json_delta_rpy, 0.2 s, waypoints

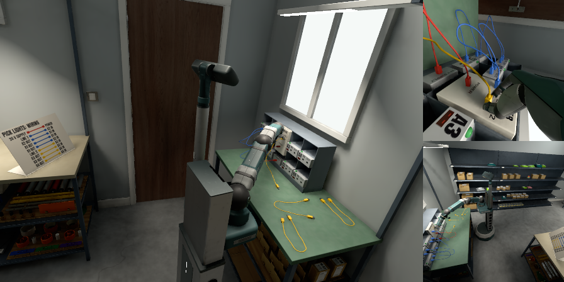R 766 489 277, 82 -10 -56, 9 100 -4, 2, tips 18 34 124, 16 58 125, 7 45 63. Base. Camera -460 -673 918, 43 80 -41, 90 -43 10

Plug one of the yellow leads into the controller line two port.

{"arm": {"position": {"x": -2.1, "y": 0.4, "z": 0.9}, "rotation": {"roll": 0.1, "pitch": -0.5, "yaw": -0.1}, "grip": 0.00, "thumb": {"thumb_x": 1.4, "thumb_y": 36.6, "thumb_z": -18.9}, "index": {"index_x": 7.6, "index_y": -36.6, "index_z": -21.8}, "middle": {"middle_x": 0.0, "middle_y": 0.0, "middle_z": 0.2}}, "base": {"forward": 0.2, "left": 0.0, "turn_left": -0.1}}
